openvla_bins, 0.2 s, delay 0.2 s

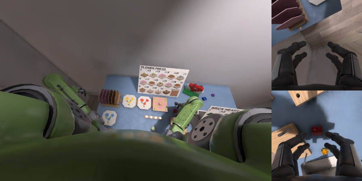R 399 193 839, 0 43 90, 46 -80 38, 45, tips 18 -31 146, 18 30 146, -18 30 146, -18 -30 146. L -443 57 716, 0 42 91, -54 76 -36, 58, tips 19 37 146, 18 -37 147, -18 -37 147, -18 37 146. Base. Camera 1666, 0 -42 -91

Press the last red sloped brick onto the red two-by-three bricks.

128 130 133 128 128 128 95 128 128 128 128 128 128 128 128 128 128 128 128 128 128 128 128 128 128 116 128 128 128 128 128 128 128 128 128 128 128 128 128 128 128
